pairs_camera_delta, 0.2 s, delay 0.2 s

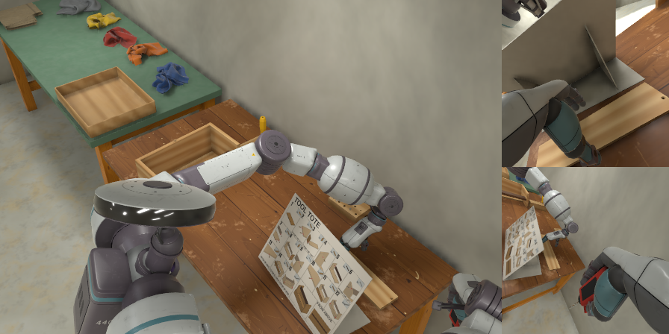R 494 355 1218, 3 73 68, 29 -66 69, 32, tips -1 31 149, 31 77 153, 8 89 155. L 359 315 1808, 2 75 66, 83 -38 41, 103, tips 21 4 153, 30 -119 154, 6 -120 154. Base. Camera 1500, -1 -75 -66

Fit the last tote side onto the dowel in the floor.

R: position x=+0 y=-1 z=-1 rotation rx=+0.0 ry=+0.1 rz=-0.1 grip=-15 thumb thumb_x=+17 thumb_y=+44 thumb_z=-16 index index_x=-1 index_y=-22 index_z=-9 middle middle_x=+0 middle_y=-21 middle_z=-8 | L: position x=+3 y=+25 z=+20 rotation rx=+0.6 ry=+0.4 rz=+0.3 thumb thumb_x=+0 thumb_y=+0 thumb_z=+0 middle middle_x=+0 middle_y=+0 middle_z=+0 | base forward=+0 left=+0 turn_left=+0.0
